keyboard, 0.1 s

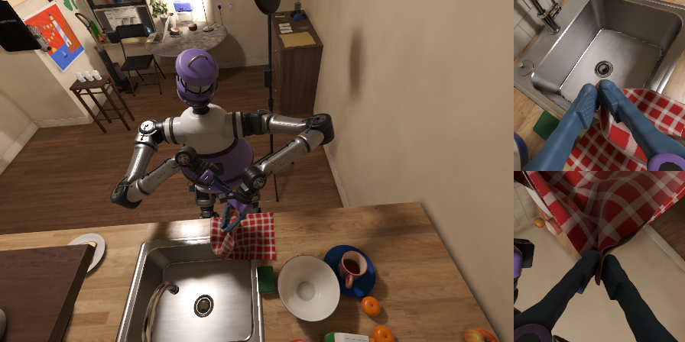R -165 767 527, 67 67 -32, -15 55 82, 2. L -157 768 369, -52 67 -54, -72 0 70, 2. Camera 1004, -5 78 63, 100 6 0

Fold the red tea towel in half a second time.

R> a14 r13 s1 i1 e1 x2 L> a13 r12 s2 k1 e1 x2
